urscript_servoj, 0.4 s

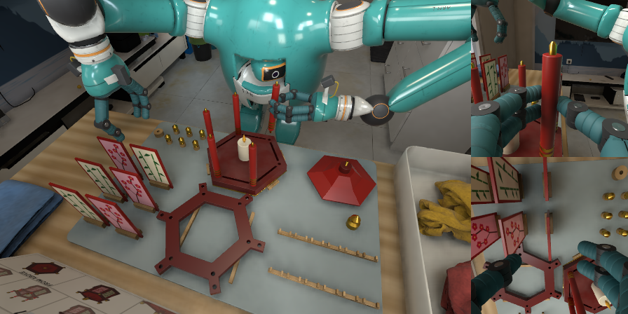R joints 126 62 -69 84 105 -106 -127, 552 -177 1020, 0 0 -100, -100 0 0, 60, tips 0 -39 145, 12 38 147, -12 38 147. L joints 119 103 -122 141 -147 -36 -56, 332 94 965, 6 -100 -5, -100 -6 0, 11, tips 0 15 145, 12 -13 146, -12 -14 146. Torso joints 369. Base. Camera 848 190 1340, -62 -27 -74, -33 94 -7
servoj([2.1964, 1.0852, -1.2087, 1.4705, 1.8247, -1.8478, -2.2171]) # right
rq_move(134) # right
set_thumb([0.000, -0.039, 0.145]) # right
set_index([0.012, 0.038, 0.147]) # right
set_middle([-0.012, 0.038, 0.147]) # right
servoj([2.0796, 1.8042, -2.1244, 2.4623, -2.5726, -0.6358, -0.9793]) # left
rq_move(233) # left
set_thumb([0.000, 0.015, 0.145]) # left
set_index([0.012, -0.013, 0.146]) # left
set_middle([-0.012, -0.014, 0.146]) # left
set_torso([0.369])
set_base([0.000, 0.000, 0.0000])

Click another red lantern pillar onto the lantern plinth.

rq_move(133) # right
servoj([1.9917, 1.7256, -2.1239, 2.4528, -2.5159, -0.6404, -1.1211]) # left
rq_move(254) # left
set_thumb([0.000, -0.010, 0.131]) # left
set_index([0.012, 0.009, 0.136]) # left
set_middle([-0.012, 0.008, 0.136]) # left
